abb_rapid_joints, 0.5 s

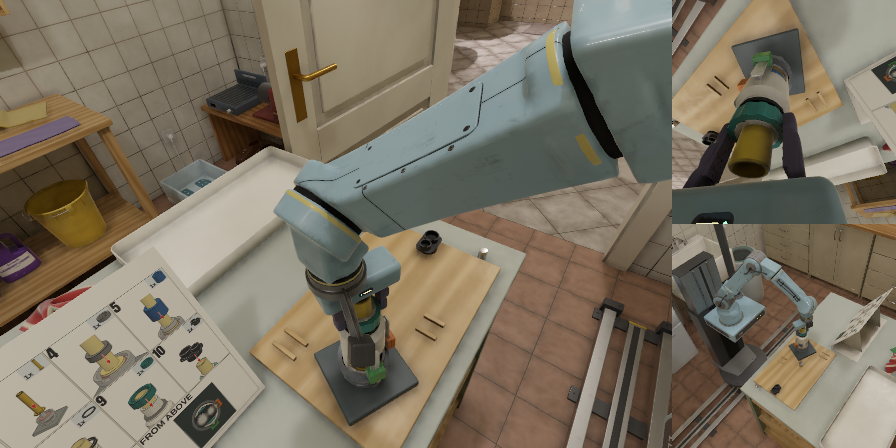R joints -18 35 -8 93 -11 60 18, 589 120 193, 0 -1 -100, 42 91 -1, 54. Torso joints 555. Camera 411 306 603, 50 -54 -68, -79 -61 -9
MoveAbsJ [-18.1,35.4,-7.5,93.3,-11.3,60.3,17.5], vmax, fine, tool0;
g_MoveTo 53.6;
Set_torso [555.5];

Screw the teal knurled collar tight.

MoveAbsJ [-21.0,37.0,-13.3,91.6,-6.8,61.3,34.9], vmax, fine, tool0;
g_MoveTo 44.2;
